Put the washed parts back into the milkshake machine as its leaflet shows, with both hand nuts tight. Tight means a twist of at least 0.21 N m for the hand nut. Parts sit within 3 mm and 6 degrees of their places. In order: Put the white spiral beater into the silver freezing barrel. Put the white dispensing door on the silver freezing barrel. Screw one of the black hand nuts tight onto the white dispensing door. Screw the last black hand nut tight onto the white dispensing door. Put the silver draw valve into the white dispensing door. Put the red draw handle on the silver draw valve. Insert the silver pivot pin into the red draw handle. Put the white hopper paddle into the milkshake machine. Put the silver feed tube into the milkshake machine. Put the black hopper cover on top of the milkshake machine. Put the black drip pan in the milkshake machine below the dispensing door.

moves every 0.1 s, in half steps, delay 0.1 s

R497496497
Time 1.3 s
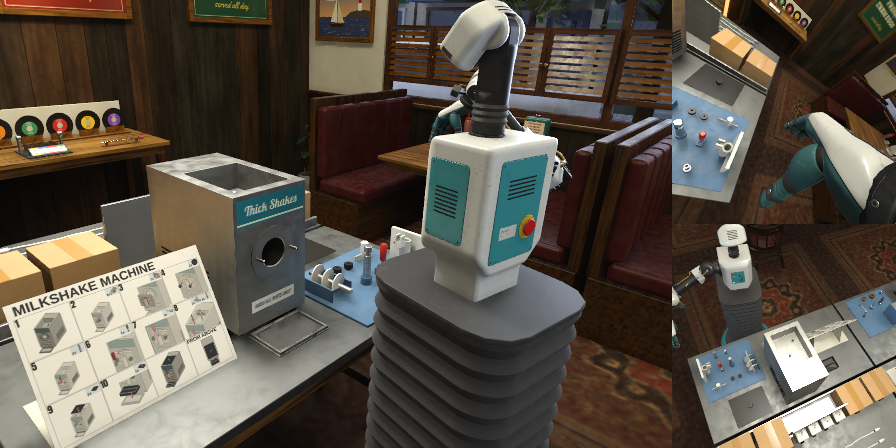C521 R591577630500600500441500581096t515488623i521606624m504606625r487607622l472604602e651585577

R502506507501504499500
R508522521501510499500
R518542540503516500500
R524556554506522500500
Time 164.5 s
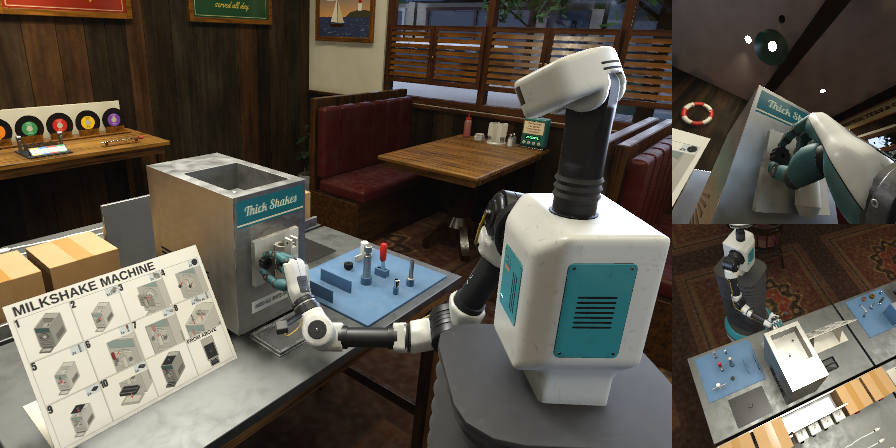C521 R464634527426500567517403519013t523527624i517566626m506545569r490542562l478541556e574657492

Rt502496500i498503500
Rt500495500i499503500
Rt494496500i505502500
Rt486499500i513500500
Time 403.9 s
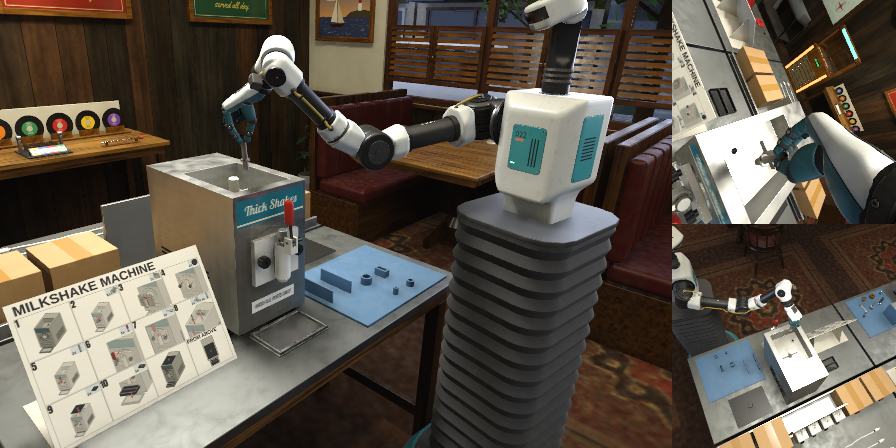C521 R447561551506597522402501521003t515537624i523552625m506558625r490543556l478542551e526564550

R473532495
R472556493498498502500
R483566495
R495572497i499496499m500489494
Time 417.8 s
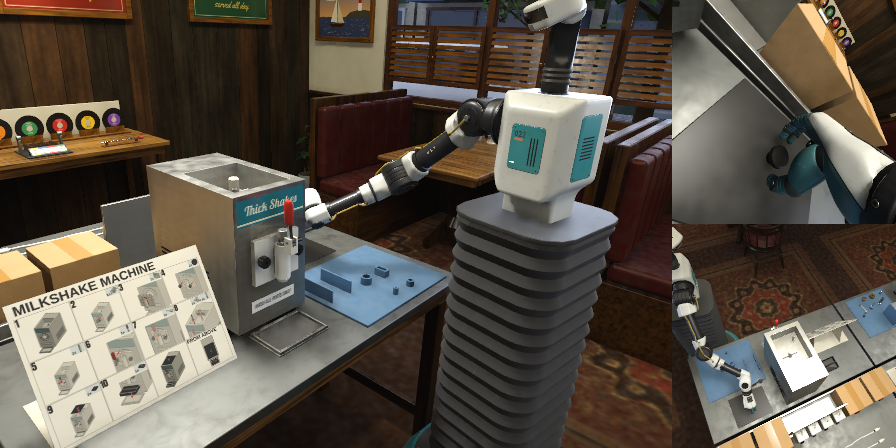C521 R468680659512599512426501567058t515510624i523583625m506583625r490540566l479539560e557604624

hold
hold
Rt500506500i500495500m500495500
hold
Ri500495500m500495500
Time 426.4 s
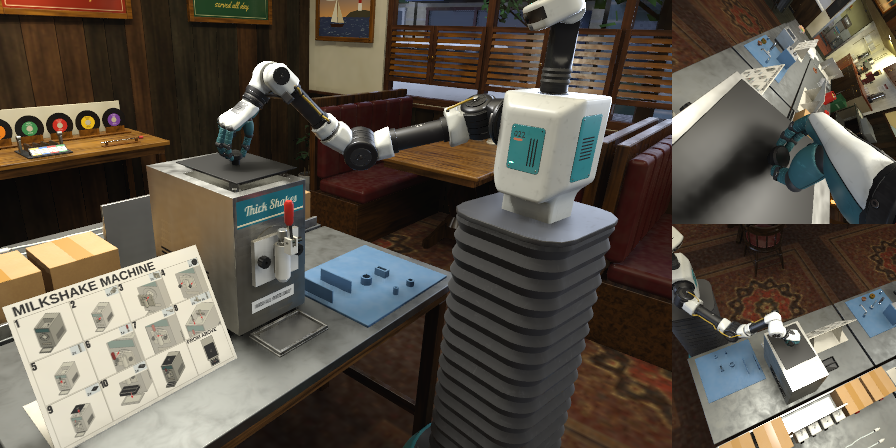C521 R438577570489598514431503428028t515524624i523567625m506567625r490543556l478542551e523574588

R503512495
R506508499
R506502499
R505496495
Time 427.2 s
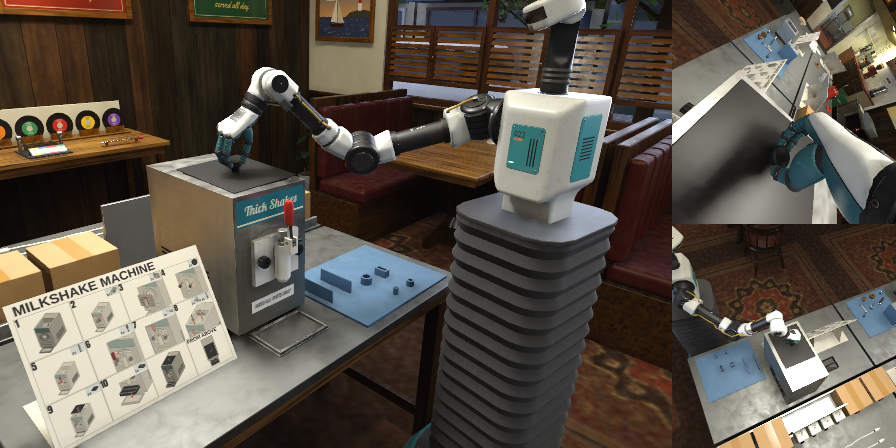C521 R438581568490598516429504429028t514524624i523566625m506567625r490543556l478542551e524576586

R505502493496500501500
R505506495492500501500
R506508497492498500500
R504508501492498500500
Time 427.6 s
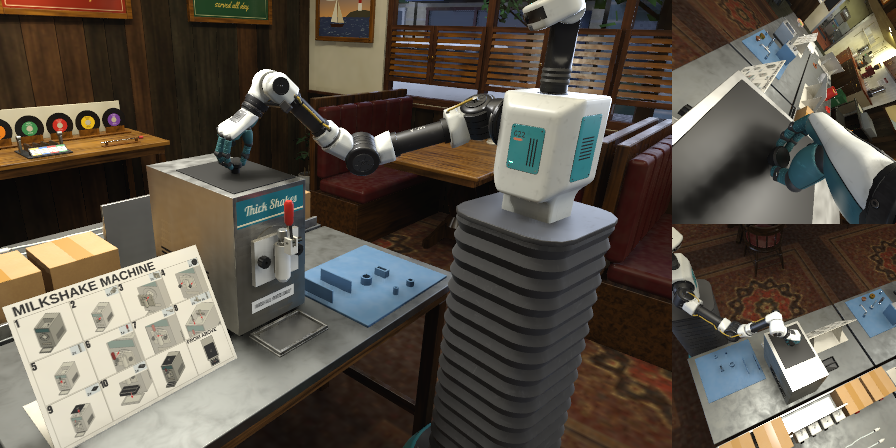C521 R438582568489599512429501429028t514523624i523566625m506566625r490543556l478542551e524577588

R503506504
R503504504
hold
hold
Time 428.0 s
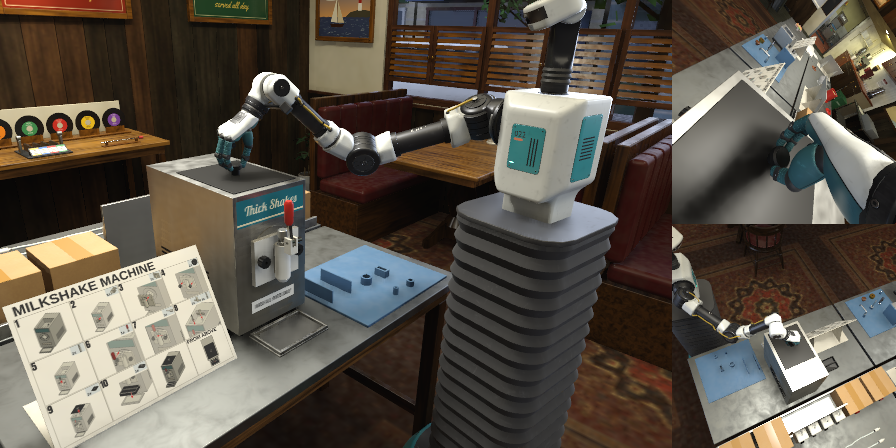C521 R438583568489599510430500429028t515523624i523566625m506566625r490543556l478542551e525578590

hold
hold
R502496500
hold
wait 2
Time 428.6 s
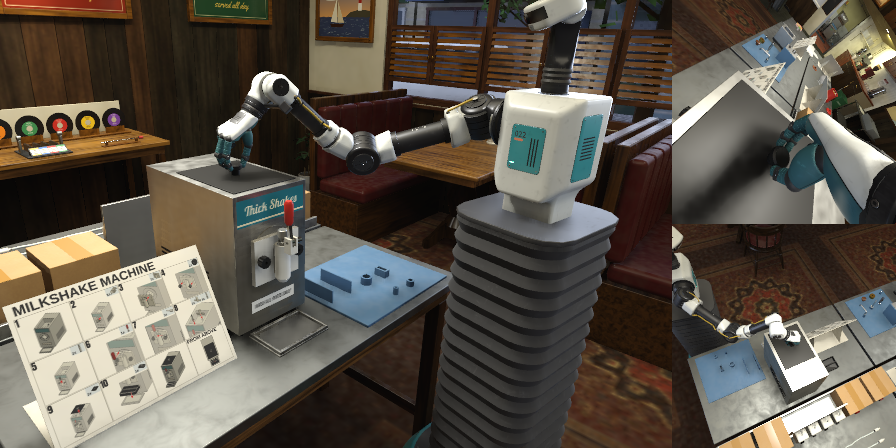C521 R438583568490599510430500429028t515523624i523566625m506566625r490543556l478542551e524577590

R504494499
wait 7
R504496499t503529491i498487496m500487495
Rt501512498i499495499m500495499
Rt500499500i500501500m500501500
Rt500497500i500503500m500503500
Rt500496500i500505500m500505500
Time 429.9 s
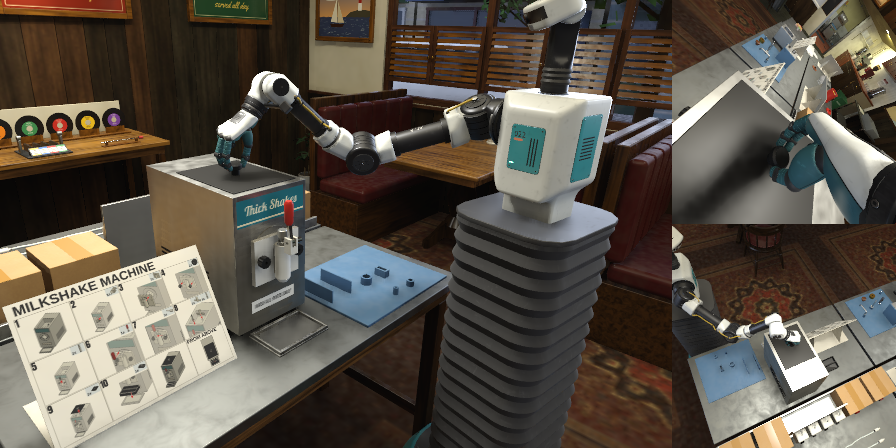C521 R438583568489599510430500429032t515521625i523568625m506568625r490543556l478542551e524577590

Rt500487499i500515500m500515500r500499502l500499501
Rt500490499i500512500m500512500r500498506l501498505
Rt500495500r500498504l501499504
Rr500498506l501499506
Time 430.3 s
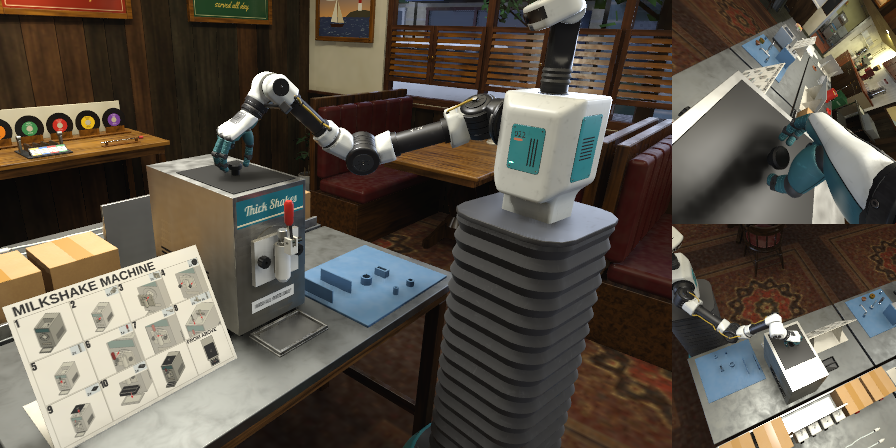C521 R438583568490599510430500429056t515510624i523581625m506581626r490541560l478540555e524577590

Rr500499505
R504494499t500501500l500499504
R508480499r500500502l500500502
R510462498r500500501
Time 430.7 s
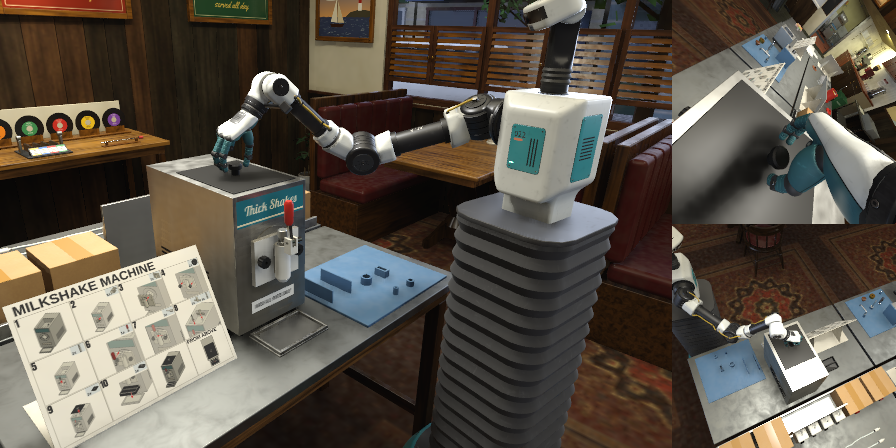C521 R438582568490599510430500429055t515512624i523581625m506582625r490540565l478539559e524577590

R511444496r500500501
R509432494
R507418495
R504408499
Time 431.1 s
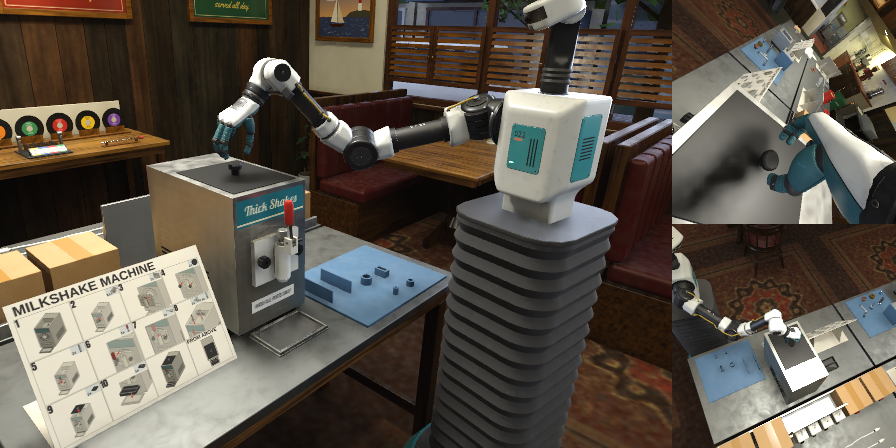C521 R439570568489599510430500429054t515512624i523581625m506582625r490540566l478539560e522570586

R504402499
R506402499
R506400497
R504404499
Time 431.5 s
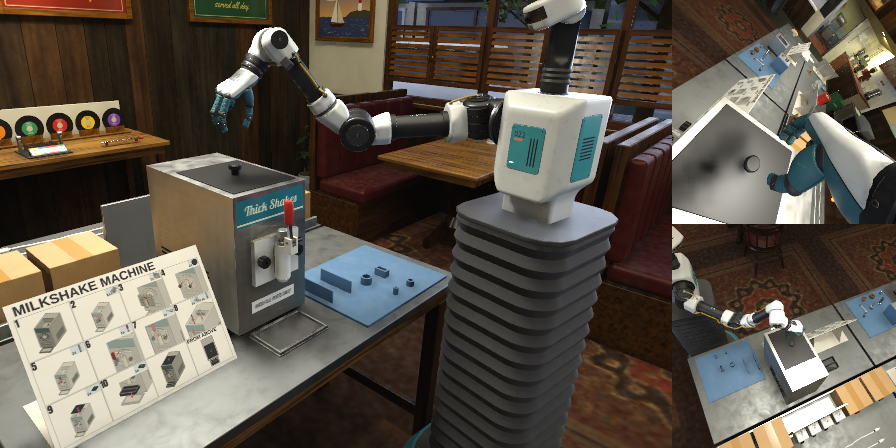C521 R439552567490599510430500429054t515512624i523581625m506582625r490540566l478539560e519555578

R504414501
R506428501
R506454501
R504478499
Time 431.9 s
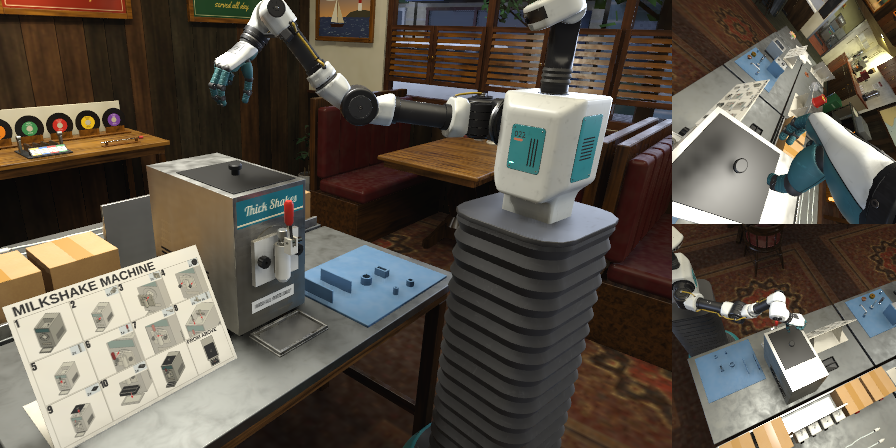C521 R439538568490599510430500429054t515512624i523581625m506582625r490540566l478539560e520539573

hold
hold
hold
R506496499
hold
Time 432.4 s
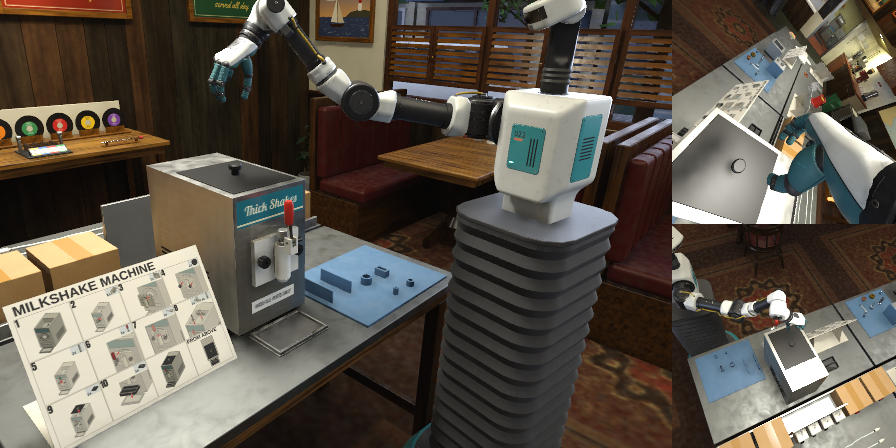C521 R439538568490599510430500429054t515512624i523581625m506582625r490540566l478539560e520539573

R506496499500498502500
R504496499501494504500
R504496501501492504500
R502494502501488504500
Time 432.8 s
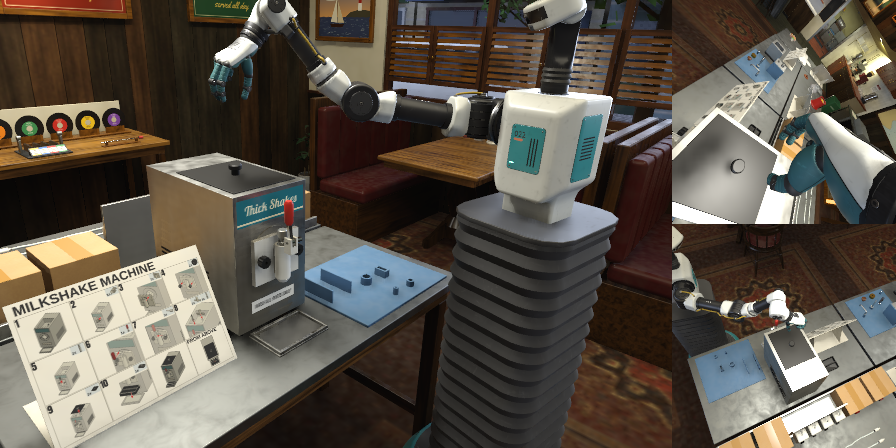C521 R439538568487599510432499427054t515512624i523581625m506582625r490540566l478539560e520540574

R502494500501486506500
R502494500501484508500
R504494499502482510500
R502494502502480510500
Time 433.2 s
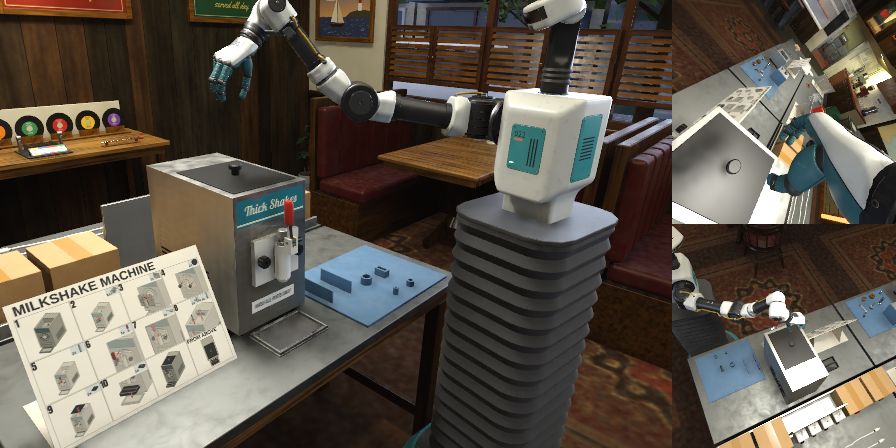C521 R438537568482598509440497420054t515512624i523581625m506582625r490540566l478539560e520540575

R502492502500478512500
R502490502501474514500
R502488500501472516500
R502488500501470518500
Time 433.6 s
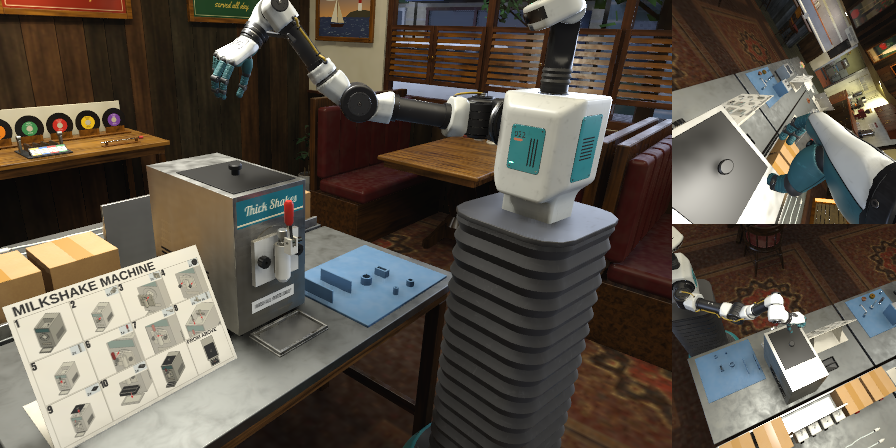C521 R437536568472596506455493411054t515512624i523581625m506582625r490540566l478539560e519540577

R502488500502470520500
R502486500502468522500
R502484498502466524500
R504482497503464526500
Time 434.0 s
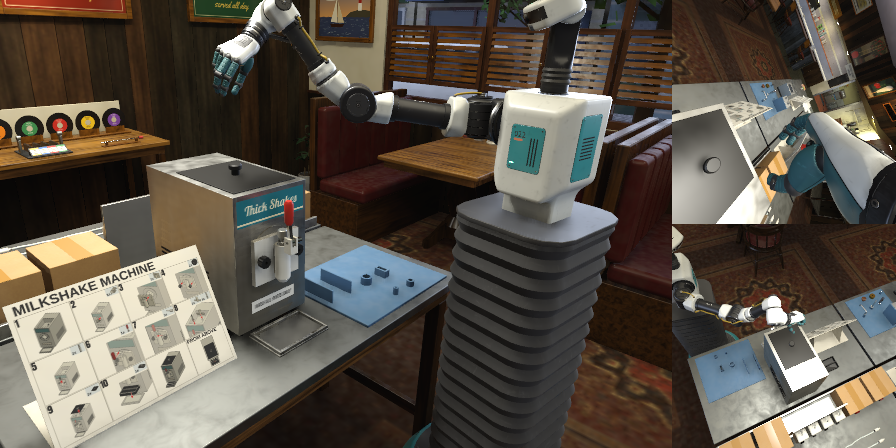C521 R436534567458591500477489403054t515512624i523581625m506582625r490540566l478539560e519541581

R504480497504462530500
R506478497502460532500
R506474499503460536500
R508472499501460538500
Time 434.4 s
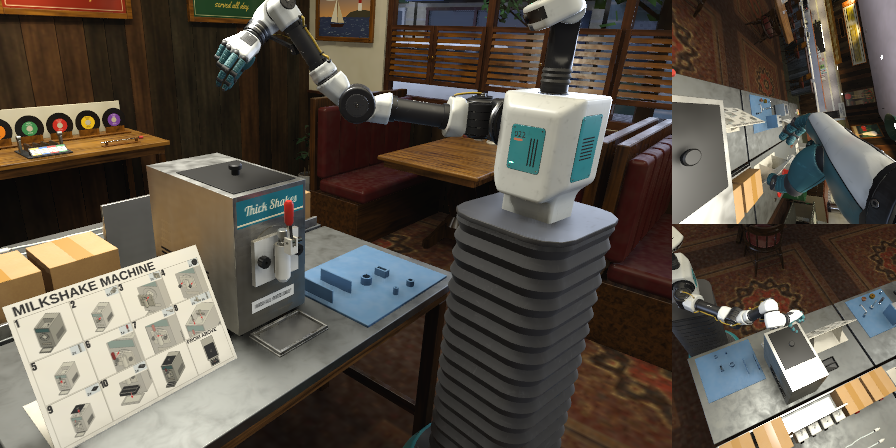C521 R435530566441580488505489401054t515512624i523581625m506582625r490540566l478539560e519543585

R509470496501460540500
R510468498502460542500
R512464500501460547500
R514462501501460551500
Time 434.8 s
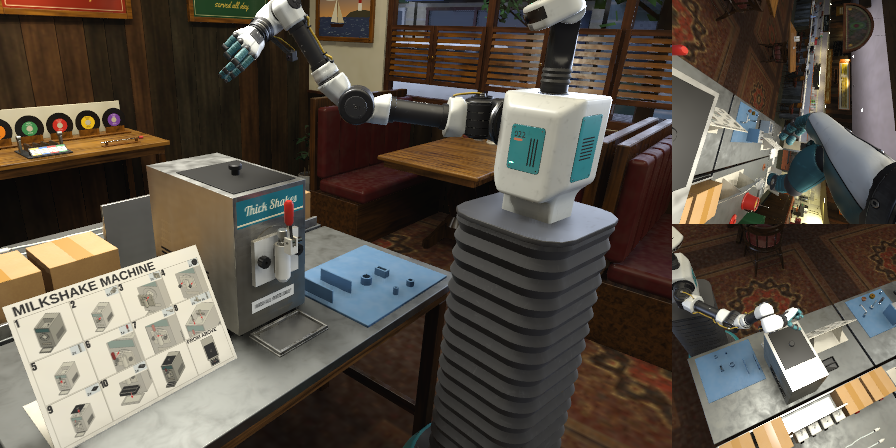C521 R436523565426560470534496406054t515512624i523581625m506582625r490540566l478539560e520544590

R519460505500460555500
R521458512499464559500
R522462529497470562500
R515474550498484555500
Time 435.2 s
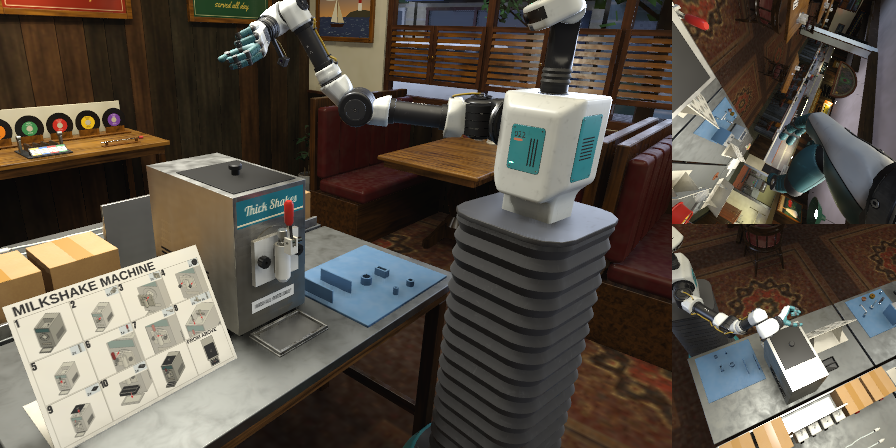C521 R438515567418529451554513417054t515512624i523582625m506582625r490540566l478539560e521548600

R505492570497502539500
R493510585497522517500
R489522592496536499500
R487526592495544487500
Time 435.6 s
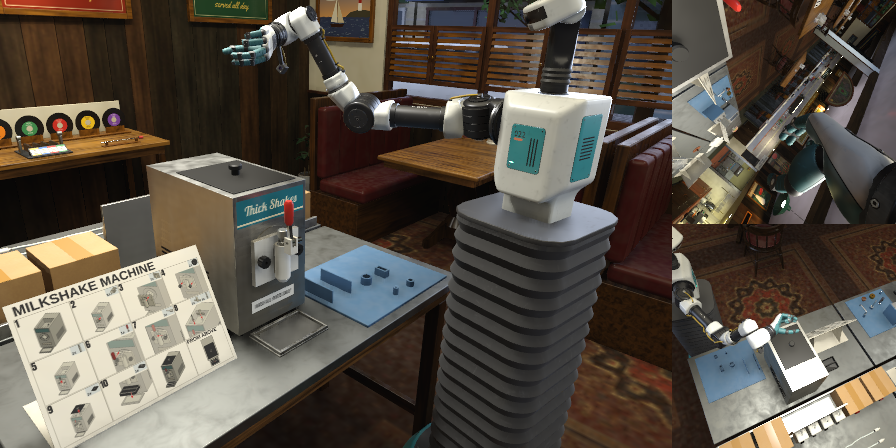C521 R437516583410515460542519411054t515512624i523582625m506582625r490540566l478539560e527554616

R488524590495546485500
R491516581493546485500
R496506574492546489500
R502496563493544493500
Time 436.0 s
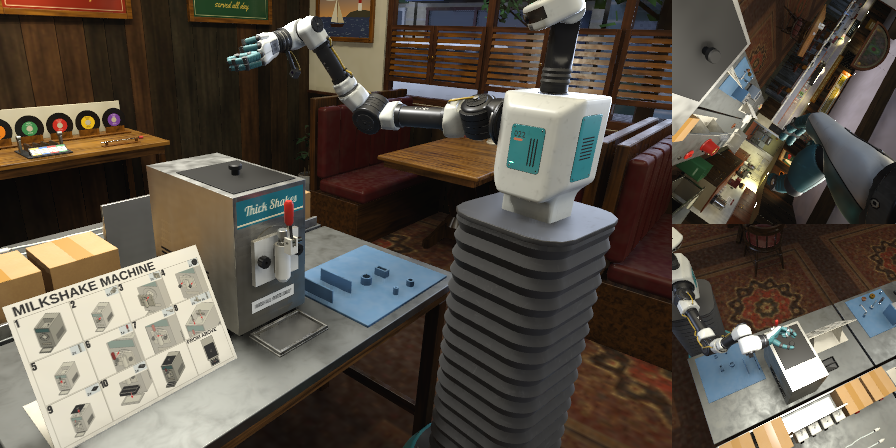C521 R433520601403523488515512402054t515512624i523582625m506582625r490540566l478539560e535555630

R505488550495540497500
R508480531496532499500
R508474511496526503500e540456539
R510470488495520505500e539446535
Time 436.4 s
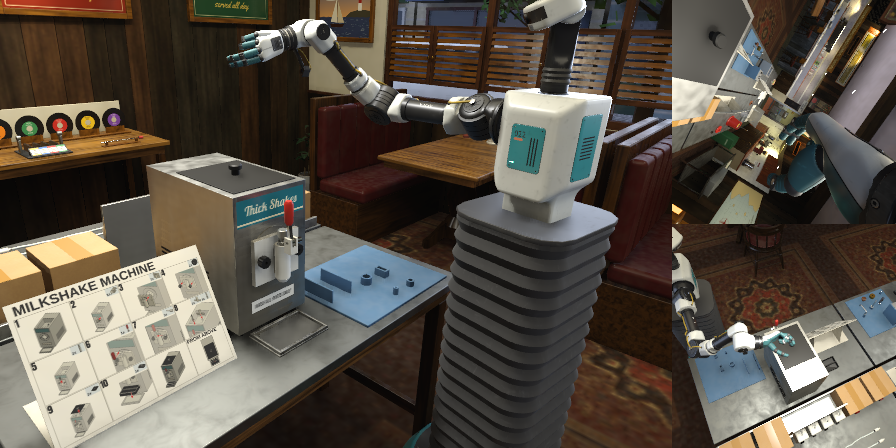C521 R434517609404524510492509401054t515512624i523582625m506582625r490540566l478539560e544548641

R510470468497516507500e540434529
R512474445497508507500e530434517
R512482424e524428508
R513490406501494504500e520426496
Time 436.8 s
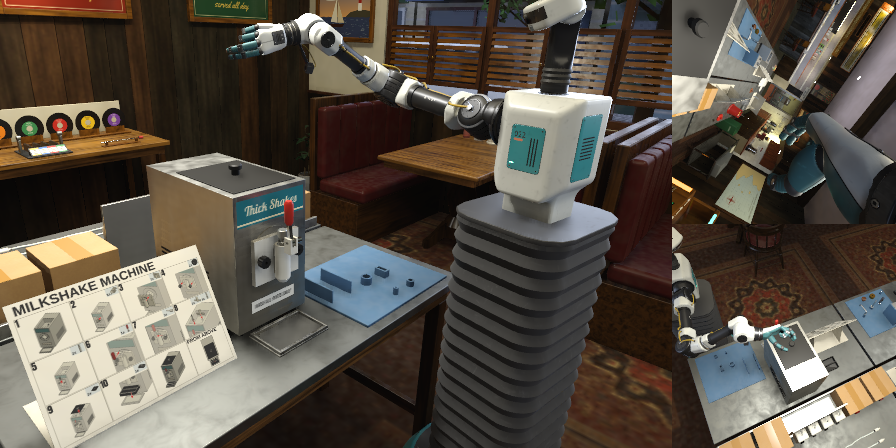C521 R436513601404521517484506401054t515512624i523582625m506582625r490540566l478539560e551534645

R511500394505490505500
R508508389514486512500
R504506400528484521500
R494494426543484533500
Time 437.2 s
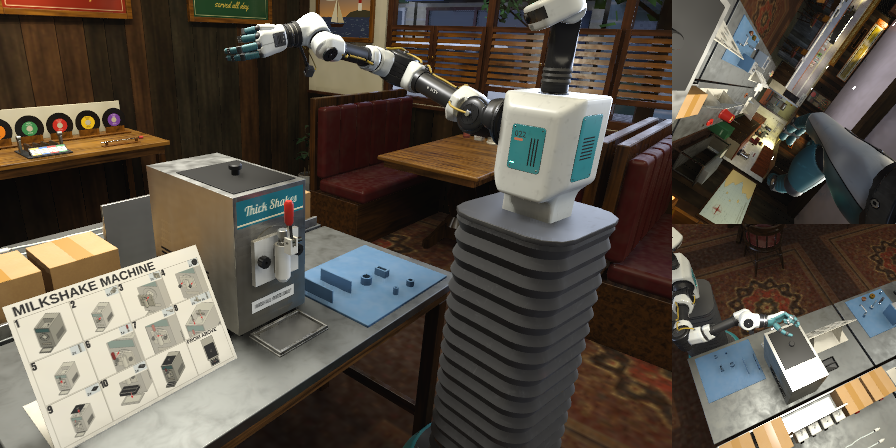C521 R438513581401513511491515402054t515512624i523582625m506582625r490540566l478539560e552520641

R489478461552488541500
R486464490557494546500
R487456505558498550500
R491448508561498554500
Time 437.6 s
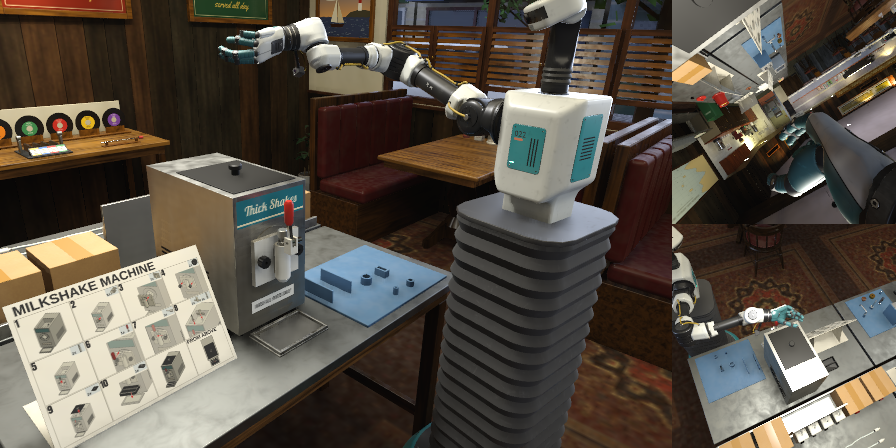C521 R435507576402480504486547413054t515512624i523582625m506582625r490540566l478539560e551517638

R494448503563498555500
R501446496567496555500
R506450487571494554500
R512456475573490554500
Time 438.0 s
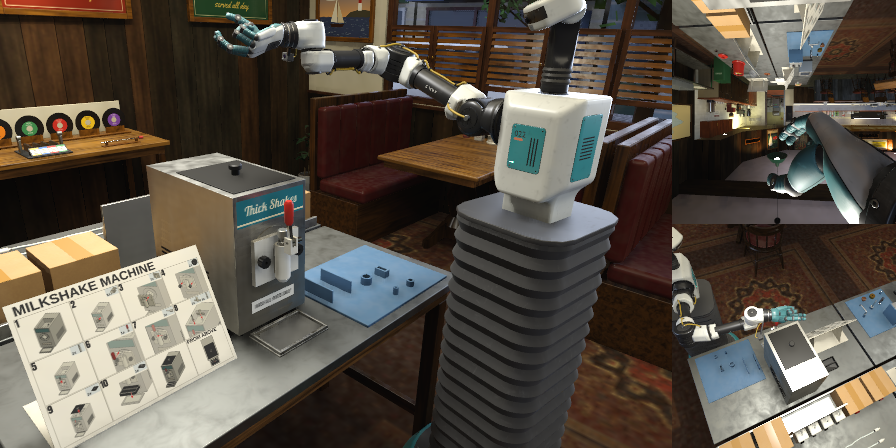C521 R435496575416447485466572439054t515512624i523582625m506582625r490540566l478539560e550519638

R517468462577486553500
R522480453583484550500
R525496447588482549500
R526514444590480544500
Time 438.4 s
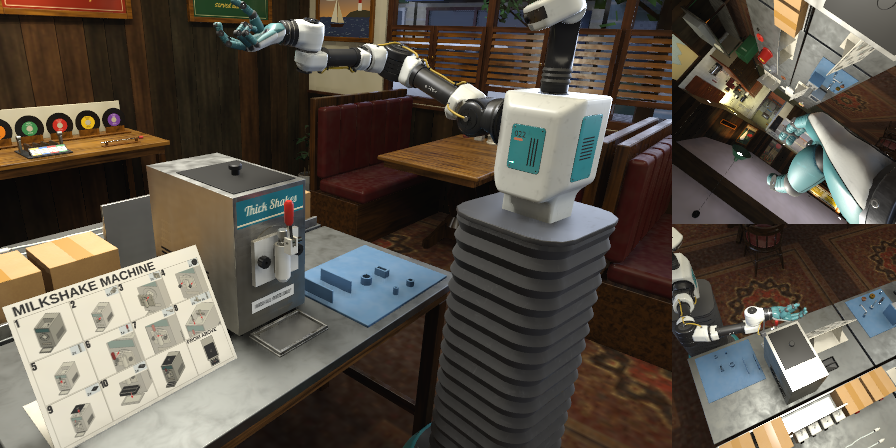C521 R439492566441441446443579476054t515512624i523582625m506582625r490540566l478539560e549517637

R526532444593476540500
R525548451596476535500
R523562461597474531500
R522574474597474527500
